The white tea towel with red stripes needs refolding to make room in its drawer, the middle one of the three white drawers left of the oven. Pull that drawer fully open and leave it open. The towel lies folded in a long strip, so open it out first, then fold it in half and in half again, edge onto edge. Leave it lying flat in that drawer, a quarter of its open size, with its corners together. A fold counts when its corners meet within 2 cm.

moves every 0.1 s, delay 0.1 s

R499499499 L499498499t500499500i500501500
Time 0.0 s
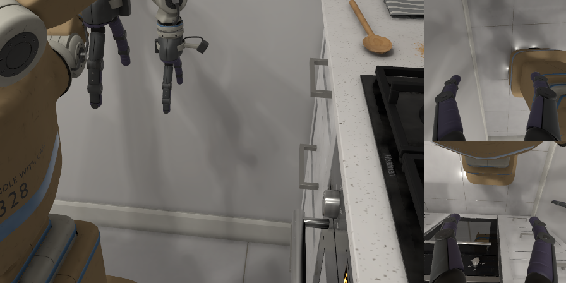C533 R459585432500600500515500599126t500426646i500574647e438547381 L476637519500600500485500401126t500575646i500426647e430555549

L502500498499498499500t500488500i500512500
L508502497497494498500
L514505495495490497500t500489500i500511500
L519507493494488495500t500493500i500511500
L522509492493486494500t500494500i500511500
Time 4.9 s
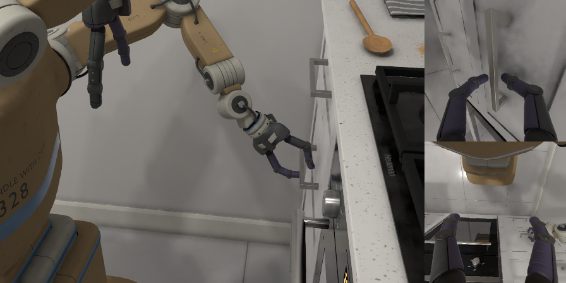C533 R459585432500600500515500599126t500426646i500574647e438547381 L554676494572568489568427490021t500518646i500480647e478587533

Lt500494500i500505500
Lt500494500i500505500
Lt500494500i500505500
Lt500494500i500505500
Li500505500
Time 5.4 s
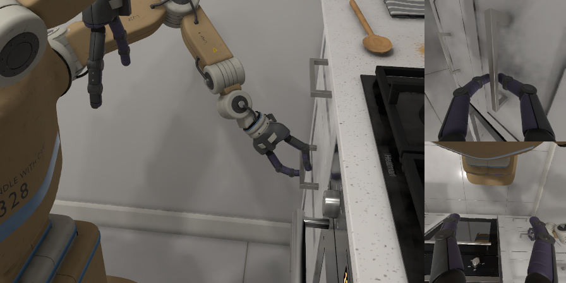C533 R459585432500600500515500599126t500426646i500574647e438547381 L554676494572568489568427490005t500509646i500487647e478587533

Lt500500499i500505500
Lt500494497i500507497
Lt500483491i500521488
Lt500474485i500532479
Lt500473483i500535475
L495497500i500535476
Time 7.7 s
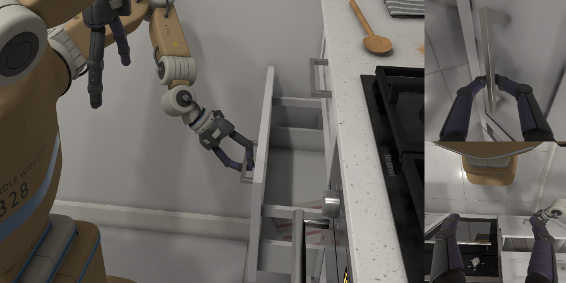C533 R459585432500600500515500599126t500426646i500574647e438547381 L522676499572568489568427490000t500502644i500491647e463589551

Lt500522501i500479499
Lt500522501i500481500
hold
Lt500511501
Lt500511501
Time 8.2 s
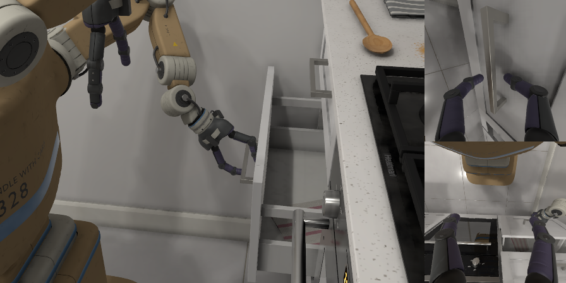C533 R459585432500600500515500599126t500426646i500574647e438547381 L521676499572569489568427490037t500524645i500470647e463589551

Lt500512501
Lt500512502
Lt500511502
Lt500510502
hold
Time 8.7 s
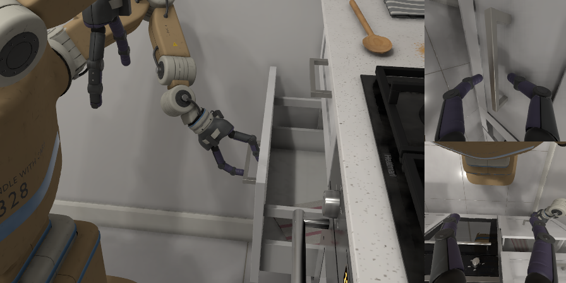C533 R459585432500600500515500599126t500426646i500574647e438547381 L521676499572569489568427490046t500531646i500469647e463589551

hold
hold
L500497500
L496493500
L491488501t500505501
L485482503
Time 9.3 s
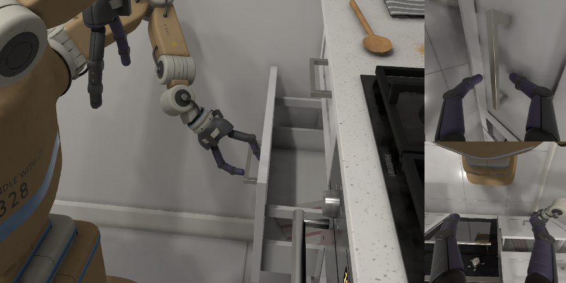C533 R459585432500600500515500599126t500426646i500574647e438547381 L521675499572568489568427490050t500536647i500469647e462589552

L482475503500500503500t500496500
L485464502500501509500t500494499
L489454505502501514500t500494499
L491449509503499517500
L493448509503499519500
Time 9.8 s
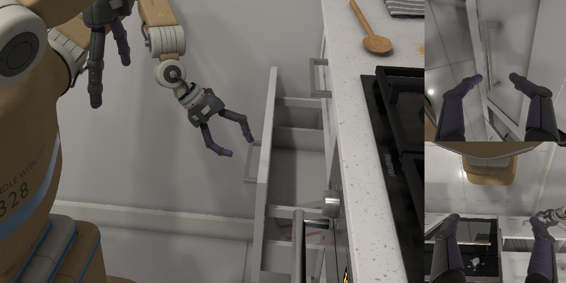C533 R459585432499600500515500599126t500426646i500574647e438547380 L513660500564576487575435488048t500533646i500469647e454573552

L495448508503499520500
L499451506502500519500
L514459504502500518500
L529469503502500517500e529486466
L540479502501501516500e545500464
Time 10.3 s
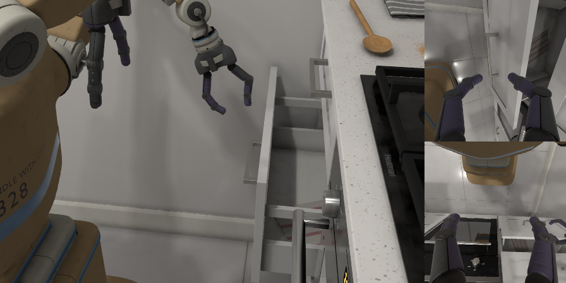C533 R459585432500600500515500599126t500426646i500574647e438547381 L513636505535593491592464487046t500532646i500469647e445553542

L540489501500501513500e548509464
L529502499500500507500e539515475
L516515498501499502500e525518492
L506520499e515519504
L502519499500500499500e511518507
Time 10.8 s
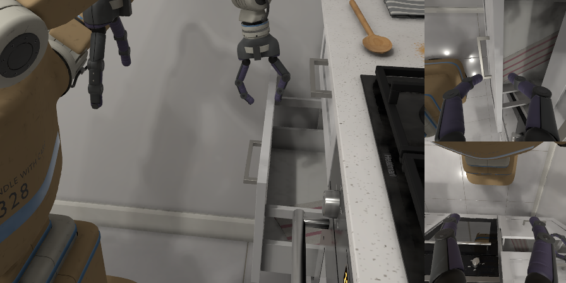C533 R459585432500600500515500599126t500426646i500574647e438547381 L529634505516598492598483486046t500532646i500469647e465557529

L500514500
L499509500
L499503499
hold
hold
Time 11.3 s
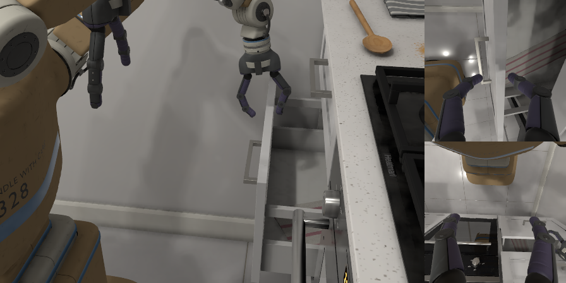C533 R459585432500600500515500599126t500426646i500574647e438547381 L530642505516598492598483486046t500532646i500469647e467562531

hold
L496499500
L492499501
L484498503500500502500
L476498505501500504500
L466499508501500507500
